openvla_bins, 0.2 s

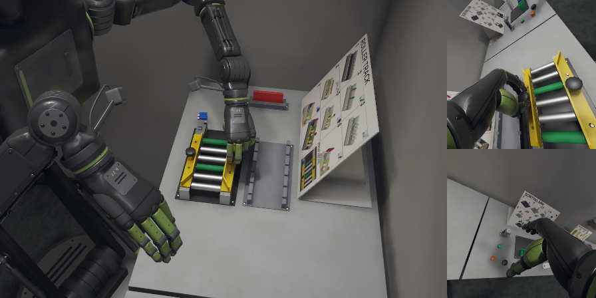R -125 123 759, -1 72 70, 88 33 -33, 96, tips 15 -12 123, 21 106 124, 4 106 125, -13 107 122, -28 104 102. L 23 13 1296, -2 71 70, -13 -70 70, 19, tips 16 -30 124, 24 -64 125, 6 -64 125, -10 -42 57, -22 -42 51. Base. Camera 991, 1 -72 -70

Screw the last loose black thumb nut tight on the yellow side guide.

128 128 128 128 128 128 255 128 128 128 128 128 128 128 128 128 128 128 128 128 128 128 129 128 128 127 167 166 11 128 128 128 128 128 128 128 128 128 128 127 127 128 128 128 128 128 128
